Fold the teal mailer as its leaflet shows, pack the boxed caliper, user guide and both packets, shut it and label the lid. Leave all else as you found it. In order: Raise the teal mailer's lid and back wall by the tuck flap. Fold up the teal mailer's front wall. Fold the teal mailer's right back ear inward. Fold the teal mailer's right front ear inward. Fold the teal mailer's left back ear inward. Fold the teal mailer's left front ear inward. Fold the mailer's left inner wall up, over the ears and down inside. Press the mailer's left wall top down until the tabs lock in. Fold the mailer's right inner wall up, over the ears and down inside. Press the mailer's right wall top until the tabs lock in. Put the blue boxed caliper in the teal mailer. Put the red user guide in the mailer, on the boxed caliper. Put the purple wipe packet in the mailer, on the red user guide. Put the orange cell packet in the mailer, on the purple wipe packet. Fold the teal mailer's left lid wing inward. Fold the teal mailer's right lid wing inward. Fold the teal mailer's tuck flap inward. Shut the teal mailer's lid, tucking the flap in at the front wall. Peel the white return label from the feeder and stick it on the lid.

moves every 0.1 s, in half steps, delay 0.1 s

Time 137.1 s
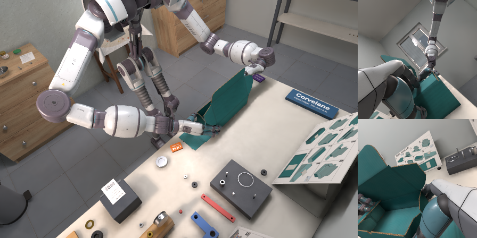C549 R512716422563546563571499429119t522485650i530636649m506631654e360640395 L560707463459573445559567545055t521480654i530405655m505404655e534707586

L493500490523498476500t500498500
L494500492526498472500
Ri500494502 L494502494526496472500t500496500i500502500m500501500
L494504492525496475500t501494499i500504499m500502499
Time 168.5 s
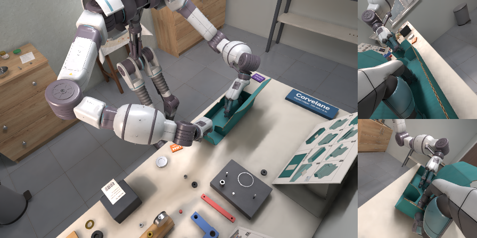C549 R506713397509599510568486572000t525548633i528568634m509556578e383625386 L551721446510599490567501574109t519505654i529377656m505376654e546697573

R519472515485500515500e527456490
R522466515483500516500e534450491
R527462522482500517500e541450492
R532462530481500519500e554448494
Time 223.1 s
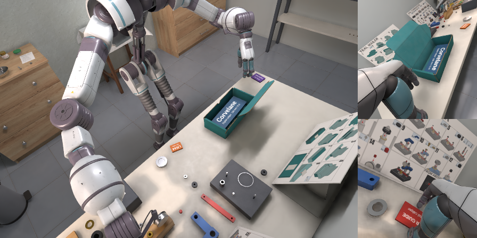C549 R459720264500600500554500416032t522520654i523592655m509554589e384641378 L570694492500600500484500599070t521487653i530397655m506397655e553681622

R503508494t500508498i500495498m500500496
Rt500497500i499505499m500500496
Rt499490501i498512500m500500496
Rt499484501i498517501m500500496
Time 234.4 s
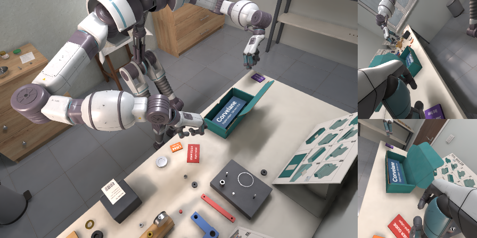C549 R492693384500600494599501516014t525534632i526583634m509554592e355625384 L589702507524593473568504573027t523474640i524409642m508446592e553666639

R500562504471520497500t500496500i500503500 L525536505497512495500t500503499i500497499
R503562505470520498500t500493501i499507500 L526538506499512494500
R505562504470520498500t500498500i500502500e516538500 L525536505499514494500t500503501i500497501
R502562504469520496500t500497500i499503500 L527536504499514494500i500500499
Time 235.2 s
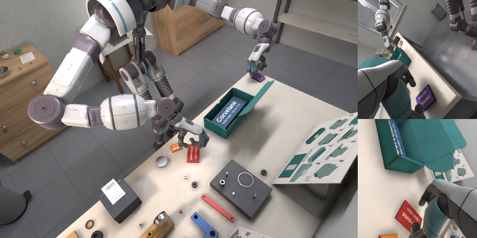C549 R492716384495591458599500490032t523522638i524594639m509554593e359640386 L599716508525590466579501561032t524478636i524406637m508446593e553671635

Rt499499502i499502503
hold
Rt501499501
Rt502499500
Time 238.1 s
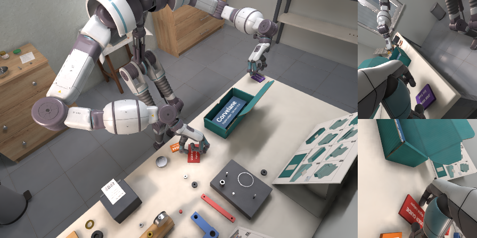C549 R492723379494591458599500488029t524524637i525592637m509554585e360642386 L599716508526591466579500561032t524478636i524406637m508446593e553671635

R498476505m500500496
R502452517
R507432530
R508416544500498500500m500501498
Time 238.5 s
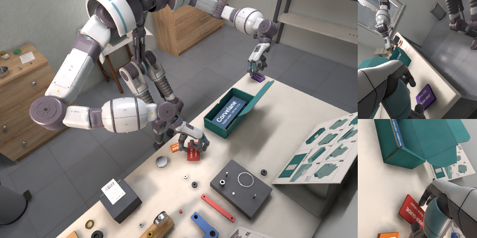C549 R492718381495591458599500488029t524524637i525592637m509554580e359641386 L599716508526591466579500561032t524478636i524406637m508446593e553671635

R507414555500494500500e506476490
R509428568500486500500e509480491
R514444577501476502500
R518462581501468502500
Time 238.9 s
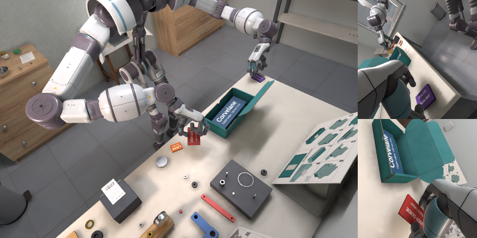C549 R494701393497591458600500493029t524524637i525592637m509555578e360636384 L599716508525591466579500561032t524478636i524406637m508446593e553671635

R522478583500462500500
R534488575500462500500
R547492566502462499500
R563496559503460501500
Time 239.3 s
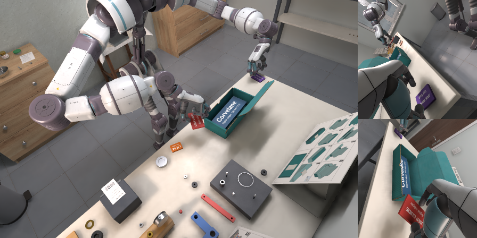C549 R499695410508590458598500519029t524524637i525592637m509555578e364638383 L599716508526591466579500561032t524478636i524406637m508446593e553671634

R572500554503460501500e573522484
R579504550502462499500e580520484
R581504550500462500500
R580502552500460500500
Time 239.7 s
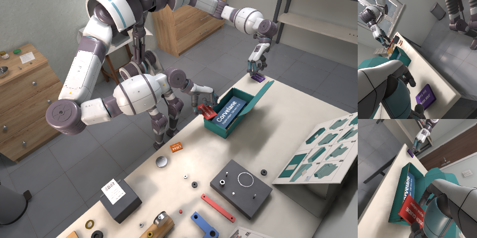C549 R515695422519591462589500546029t524524637i525592637m509555578e379643380 L599716508526591467579500561032t524478636i524406637m508446593e553671634

R579502550502462499500
R576504543502466499500
R573510534502472499500
R570520517502482499500
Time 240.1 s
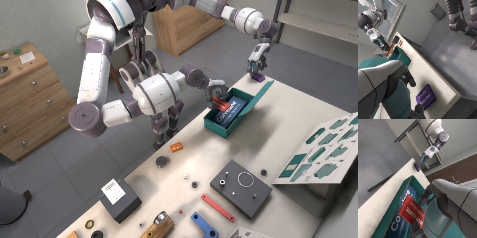C549 R532695433529591469573501569029t524524637i525592637m509555578e399647378 L599716508526591467579500561032t524478636i524406637m508446593e553671634

R566526501502492499500
R541518496
hold
R498498501499500498500
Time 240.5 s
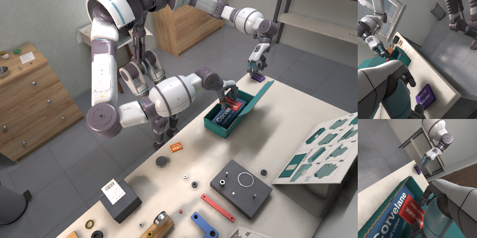C549 R545700435531591472566500575029t524524637i525592637m509555578e411650380 L599716508525591466579500561032t524478636i524406637m508446593e553671635

hold
R500504500
R502524499e500504500
R502542499e500512504
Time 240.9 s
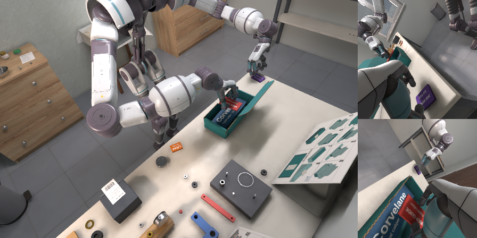C549 R545700435532591472566500575029t524524637i525592637m509555578e411651380 L599716508526591466579500561032t524478636i524406637m508446593e553671635

R502550499e498520508
R500546500
R497546499
R500540500
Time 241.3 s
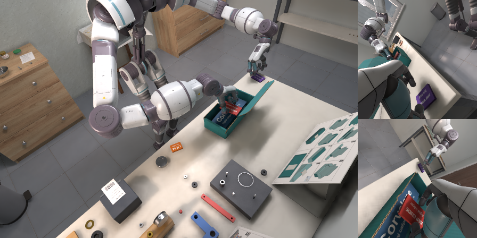C549 R545710435532591472566500575029t524524637i525592637m509555578e411654381 L599716508526591466579500561032t524478636i524406637m508446593e553671635

R500532500
R500526500t501509498i501492498
R500514500t500503499i500497499
Rt500500501i500500501
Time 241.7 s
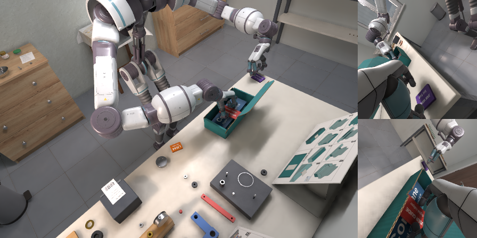C549 R545717435532591472566500575029t524524637i525592637m509555578e410657383 L599716508526591466579500561032t524478636i524406637m508446593e553671635

Rt500499502i500501502
Rt499498503i500502503
Rt498496505i499504505m500499504 L500500500
Rt496494508i498506509m500500507
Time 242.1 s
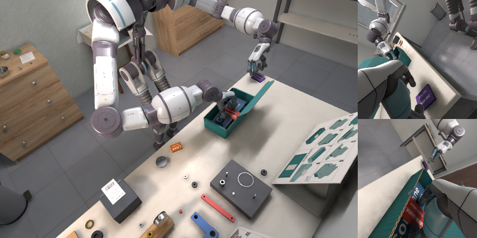C549 R545718435532591472566500575031t524523639i524593639m509555578e410658383 L599716508526591466579500561032t524478636i524406637m508446593e553671635

Rt498495506m500500507
Rt500497503i498503504m500500508
Rt499499500i499503502m500500507
Rm500500505
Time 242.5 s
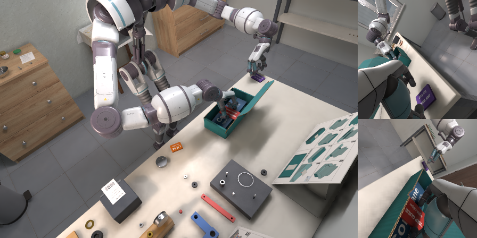C549 R545717435532590472566500575038t520518646i522598647m509555587e410657383 L599716508526591466579500561032t524478636i524406637m508446593e553671635

Rt500499500i499503501m500500503
R499502498t502498501i499504501
R499476498
R497444499
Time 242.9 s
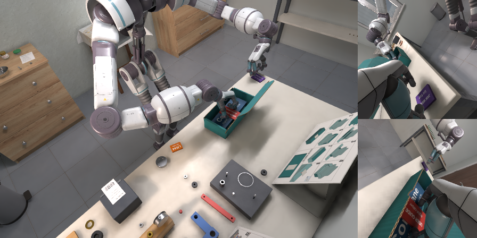C549 R545717435532591472566499575039t520517646i522599648m509554593e410657383 L599716508526591466579500561032t524478636i524406637m508446593e553671635

R488422502i500499500
R467422506i500498499
R444436498
R423454483e424454486
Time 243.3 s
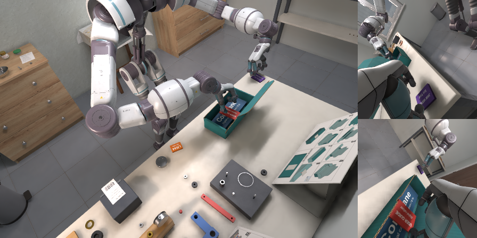C549 R542703435532590472566500575041t522516647i521601648m509554593e408652380 L599716508525591466579500561032t524478636i524406637m508446593e553671635

R408476472e403452489
R402486466e392452497
R397492465e382450504
R402490466
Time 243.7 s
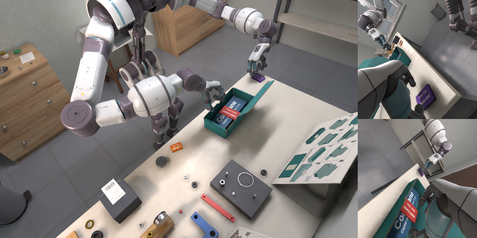C549 R523696430532590472566500575041t522516647i522600648m509554593e388642378 L599716508525591466579500561032t524478636i524406637m508446593e553671635

R437498479
R477500492
hold
hold
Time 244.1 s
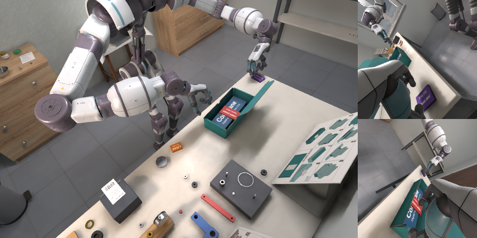C549 R509694426533590472566500575041t522515647i522600648m509554593e372635379 L599715508526591466579500561032t524478636i524406637m508446593e553671635

hold
hold
hold
hold
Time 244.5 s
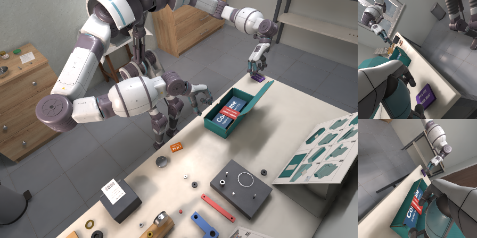C549 R510694426532591472566500575041t522515647i522600648m509554593e373635379 L599716508525591466579500561032t524478636i524406637m508446593e553671634

hold
R500500500 L503512496
L503522494
L503526494
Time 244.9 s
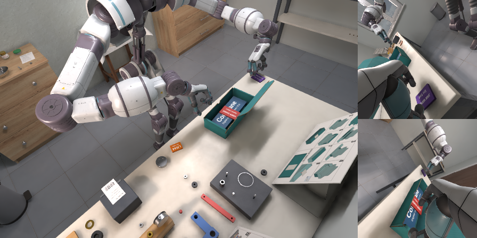C549 R510694426532591472566500575041t522515647i522600648m509554593e372635379 L599716508526591466579500561032t524478636i524406637m508446593e553672634

L504524491500498500500
L504526491
L505524493
L504514495
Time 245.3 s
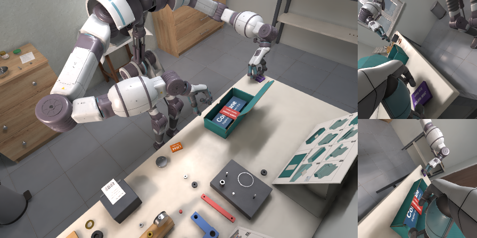C549 R510694426532591472566500575041t522515647i522600648m509554593e372635379 L600722506525591467579500561032t524478636i524406637m508446593e552675632

hold
hold
Lt500498497i500502497
Lt500495497i501505497
Lt500492498i501508499
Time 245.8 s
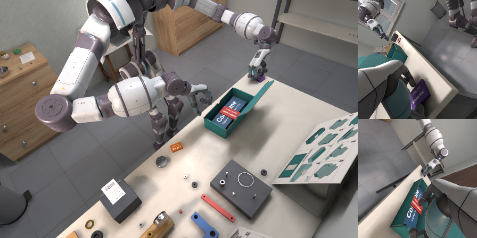C549 R510694426532591472566500575041t522515647i522600648m509554593e372635379 L601724505526591467579500561031t524477635i524407637m508446593e552676631

Lt500490499i501510500
Lt500498501i500501500
Lt501499500i501504498m500500498
Lt502494499i502508496m500501496
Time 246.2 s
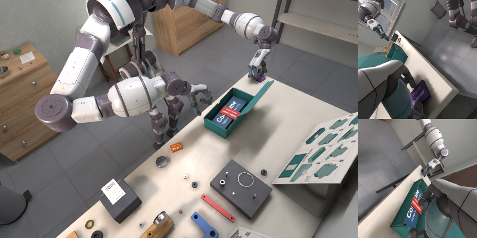C549 R510694426532591472566500575041t522515647i522600648m509554593e372635379 L601723505526591467579500561025t523473634i525411636m508446593e552675631

Lt502491498i502511496
L500502500t501490497m500500496
Lt501487495i501512496m500500496
Lm500500496
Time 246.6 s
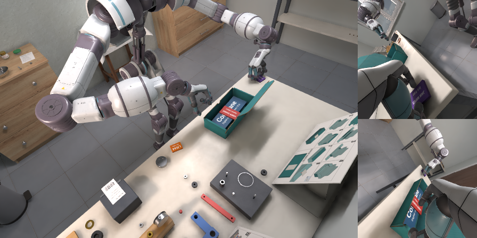C549 R510694426532591472566500575041t522515647i522600648m509554593e372635379 L601724505526591467579500561025t524474635i525412635m508447588e552675631

Lm500500496
L503504501m500500496
hold
Lm500499497
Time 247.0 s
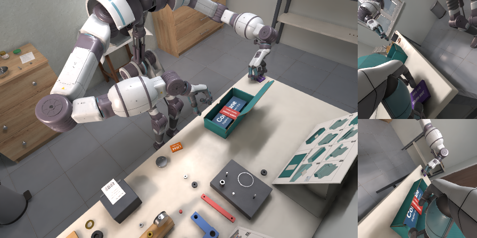C549 R510694426532591472566500575041t522515647i522600648m509554593e372635379 L601724505526591466579500561025t523474634i525412635m509446583e552675631

hold
hold
R478504489500508500500t500501499i500500499 L500494500m500499498
R454506477500516500500i500499500 L497480499
R442506472500520500500t500501499i500499499 L488454495
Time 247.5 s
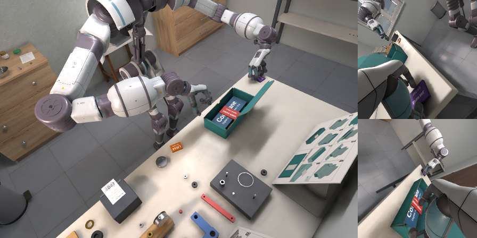C549 R508695425531591471568500573041t522516646i522600647m509555593e370634380 L601724505525591467579501561025t524474634i525412635m509445580e552675631

R442506472500520500500 L476436490
R445508473500520500500t500503500i500497500m500500499 L465428480502498499500
R448508471500520500500t501501498i501499498m499500500 L456430469
R449510473500520500500t500502500i500498500 L445440452500496500500
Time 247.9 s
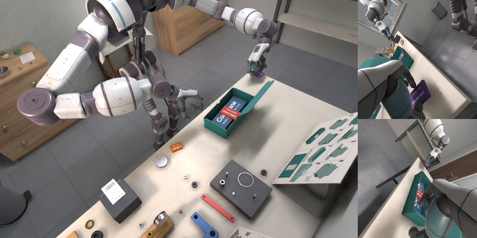C549 R496696419527591467578500562038t522517645i522598647m509555593e356628384 L596711503526591467578500562026t524474634i525412635m509445579e555672632

R447510474500520500500t500499498i500501498m500500501 L437454441498494501500
R446508475498520501500t500501500i500499500m501500500 L428462434498494501500
R446508475498520501500t501504499i501496499m501500497 L427466432500494500500
R451508472500518500500t501500500i500501500m500499500 L431470430500494500500
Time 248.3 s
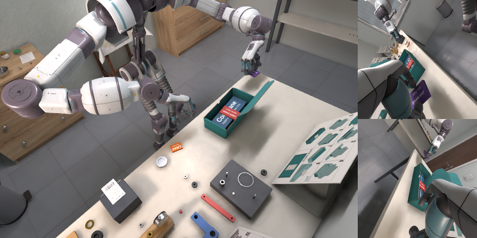C549 R484698413521591463587500550037t522519644i522597645m508554593e345621389 L583700491528591468576500565026t524474634i525412635m509445578e557674626

R456508469500516500500t500503499i500498499m500500499 L434476429498494501500
R464514472501514502500t500506499i500495499m500500496 L435486426498494501500e501544427
R474520473500510500500t500508499i501492499m500500496 L436498423498494501500e497548418
R482526471500506500500t500496499i500504499m500500503 L436504419500494500500i501509498e494546412
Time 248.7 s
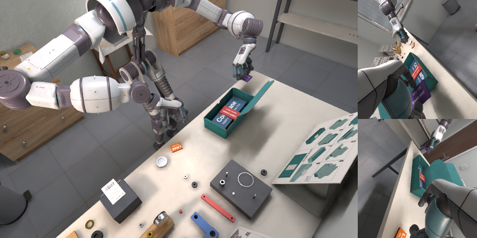C549 R474700407516591461592500539031t522523643i523594644m509554590e337614393 L569695476529591470573499569019t524469633i526416634m509445578e559681612

R487526471500504500500t500493499 L437504416500494500500t500496500i500505500
R500500500500500500500 L504500503500500500500t499508503i499496504m500501514
Lt500506503
Lt500504502m500500511
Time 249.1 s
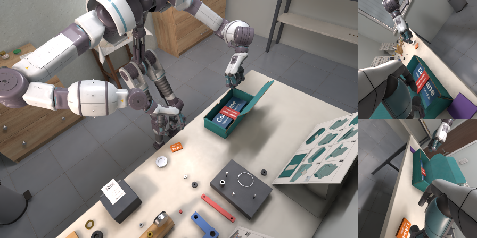C549 R471704402515591461593500536035t523519642i523597644m509554593e335613394 L559696464530591472570499571006t525462631i527425633m509446582e559687599

Lt500496499i500503499m500499502
Lt500491497i501508497m500500496
L498502496t500500501i500497500m500500501
L479510520498494496500t500507501i499491501m500500502
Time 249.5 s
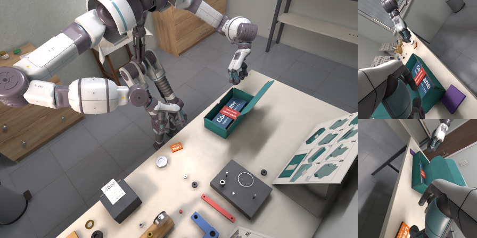C549 R472703404515591460593500536037t523519642i523598644m509554593e336613394 L562696468530591471571499570007t524462632i527424634m509445591e559685603

R502498504 L453520552494484492500t500506502i499495502e455514572
L439526572490480490500i499497501e436516596
L434528572490480490500t500501500i500498500
L450532554493482490500t500505500i500494500
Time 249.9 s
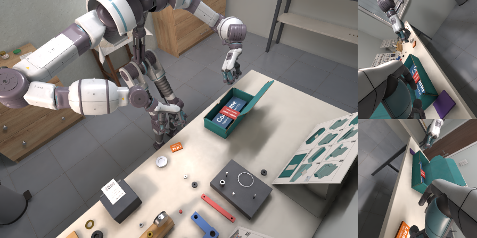C549 R473703404515591461593500537037t523519642i523598644m509554593e336613394 L555700477537588470564499577015t524467633i526418635m509446593e551687616

L472538533496488493500t500509502i499492500
R501502497 L497546511498494496500t499510504i498491504
L514550492t499507504i498493504
L524550485t499504503i499496503
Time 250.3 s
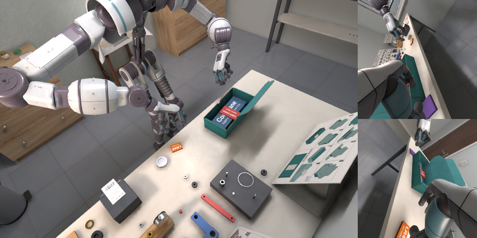C549 R472703404516591461593500537037t523519642i523598644m509554593e336613394 L548707485544585471556499583028t524475635i525409637m509445593e540689628

L525548484
L517536489t499501501
L506516494t499500500
Lt501500500
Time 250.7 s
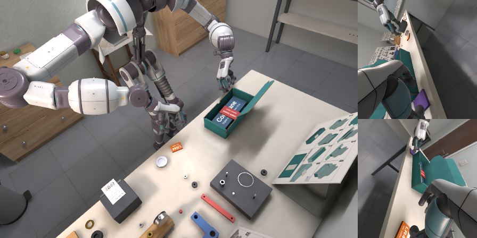C549 R472703404515591461593500537037t523519642i523598644m509554593e336613394 L553717482544585471556499583034t523479638i524405639m509445593e539691627

Lt501500500
Lt501499499i500500499
L504508498
L507520496i500501499e490508499
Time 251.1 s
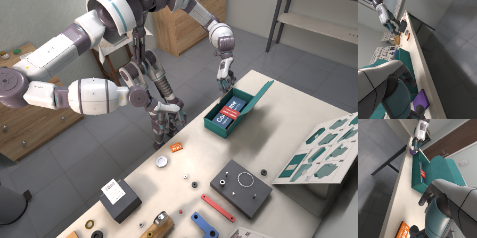C549 R472703404515591461593500537037t523519642i523598644m509554593e336613394 L553717481544585471556499583033t524479638i524405639m509445593e539691627

L506528494498502501500t500500498e490508499
L506528494
L505520497t500500499
hold
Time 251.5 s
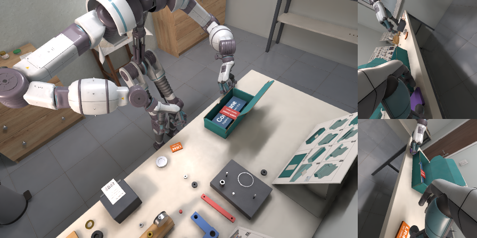C549 R472703404515591461593500537037t523519642i523598644m509554593e336613394 L554723480543585470557500582032t524478636i524406638m509445593e538692627

hold
Lt500499499i500500499
Lt501496498i501504497
Lt500493497i501507497
Lt500490498i501509498
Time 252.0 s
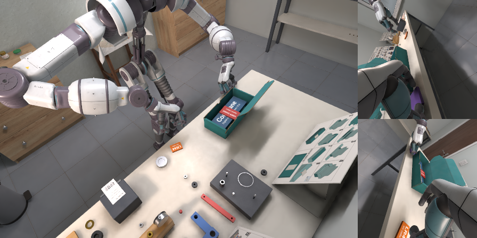C549 R472703404515591461593500537037t523519642i523598644m509554593e336613394 L554723480543585470557500582028t524475634i524408636m509445593e537692627

Lt500491499
Lt500503501i500502499
Lt501501500i501504498m500500498
Lt501498500i501506498m500501496
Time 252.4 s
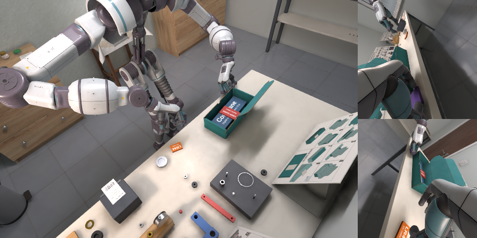C549 R472703404515591461593500537037t523519642i523598644m509554593e336613394 L554723480543585470557500582025t523474635i525411635m509445593e537692627

hold
Lt501493497i501507499m500500496
Lm500500496
Lm500500496
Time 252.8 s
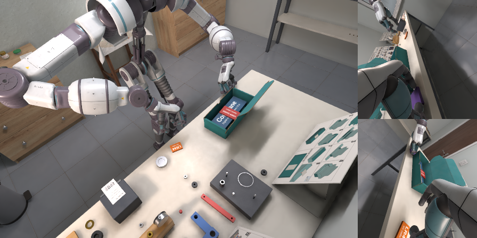C549 R472703404515591461593500537037t523519642i523598644m509554593e336613394 L554723480543585470557500582025t524475635i525412636m509446587e537692627

Lm500500496
Lm500500496
hold
Lm500500497
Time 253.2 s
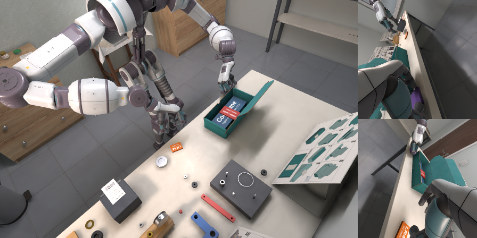C549 R472703404515591461593500537037t523519642i523598644m509554593e336613394 L554723480543585470557500582025t524474634i525412636m509446582e537692627

hold
Lm500499498
L510502510
L524502523
L534500534
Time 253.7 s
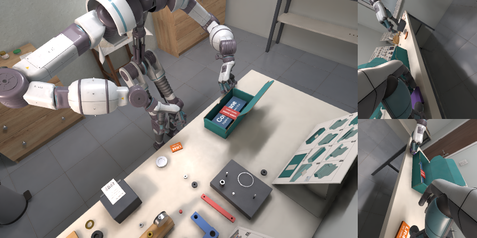C549 R472703404516591461593500537037t523519642i523598644m509554593e336613394 L556723482543585469557500582025t524474634i525412636m509445579e538691628

L535500536
L536498528
L535498520
L535502506e511488503
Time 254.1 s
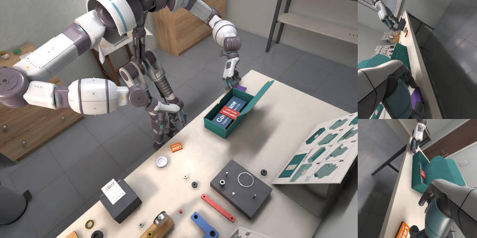C549 R472703404516591461593500537037t523519642i523598644m509554593e336613394 L563723488543585470557500582025t525474634i525412636m509445579e541684635

L537502494e512500489
L539502484e515506478
L541502478t500495498m500499499e515506474
L530502484t500498499i500503499e512504480
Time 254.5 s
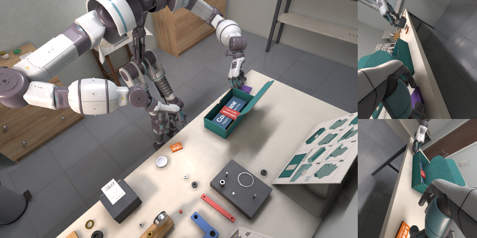C549 R472703404515591461593500537037t523519642i523598644m509554593e336613394 L571723487543585470557500582025t525474634i525412636m509445579e544682633

Lt500501500i500499500m500501500e504502491
Lm500501501
Li500499500
L500500500t500502500i500498500
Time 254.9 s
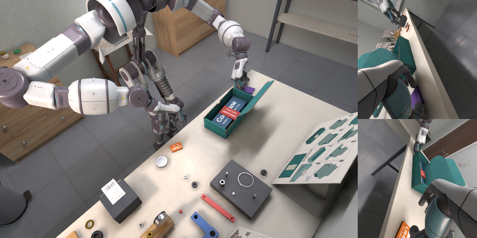C549 R472703404515591461593500537037t523519642i523598644m509554593e336613394 L574723485543585470557500582026t525475634i525411636m509445579e545683631

Lt500503500i500497500
Lt499505506i499493503m500500502
Lt498503504i499495504m500501507
Lt499501502m500501509
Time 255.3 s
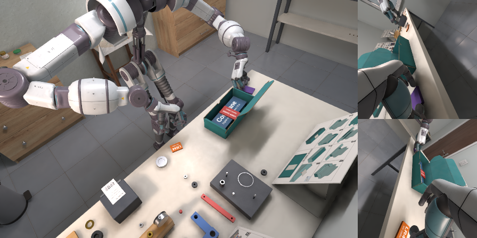C549 R472703404515591461593500537037t523519642i523598644m509554593e336613394 L574723485543585470557500582033t524479637i524405638m509445581e545683631

Lm500500508
Li500501500m500499506
hold
Lm500500502
